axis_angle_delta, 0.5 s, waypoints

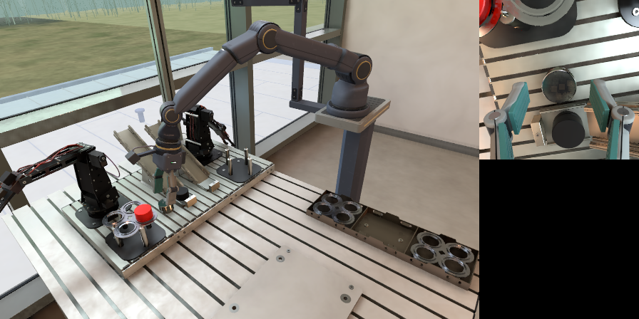R 681 -244 81, 27 -4 -96, -14 -99 0, 62. Camera 1016 365 571, -62 -59 -51, -66 75 -5

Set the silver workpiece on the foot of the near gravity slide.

position: 0.0 0.0 -2.4; rotation: -0.24 -0.71 -0.66 0.1; gripper: 2.2
